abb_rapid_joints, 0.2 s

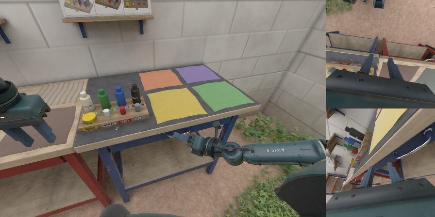R joints 40 73 -83 120 -53 -22 -17, 452 -204 828, 80 52 -31, 19 -70 -69, 39. L joints 119 51 -108 115 105 -85 56, 416 206 1004, 8 -1 -100, 8 100 0, 41. Torso joints 346. Base. Head -17 39. Camera 111 -26 1285, 74 -23 -63, -30 -95 0
T_ROB_R: MoveAbsJ [39.6,72.7,-82.7,120.3,-53.4,-22.1,-17.4], vmax, fine, tool0;
T_ROB_R: g_MoveTo 38.6;
T_ROB_L: MoveAbsJ [119.5,51.4,-108.0,115.2,104.7,-84.8,55.9], vmax, fine, tool0;
T_ROB_L: g_MoveTo 40.8;
Set_torso [346.0];
Set_base [0.0,0.0,0.0];
Set_head [-17.3,39.1];

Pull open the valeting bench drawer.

T_ROB_R: MoveAbsJ [35.6,69.3,-83.6,120.3,-51.0,-35.3,-6.5], vmax, fine, tool0;
Set_base [0.1,0.0,0.0];
